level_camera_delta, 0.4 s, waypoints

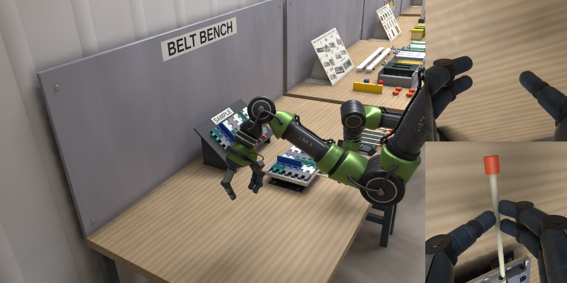R 397 755 1144, -24 91 -34, -52 -41 -75, 1, tips 0 -8 145, 12 10 146, -12 10 146. L 37 619 916, 0 100 1, -87 0 -50, 50, tips 0 34 146, 12 -33 147, -12 -33 147. Base. Camera 1641, -4 45 89, 100 8 0

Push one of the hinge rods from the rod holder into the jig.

R478509517499500500499t500515493i500489495m500488495 L500500500500500500499t500500500i500500500m500500500 B500500500
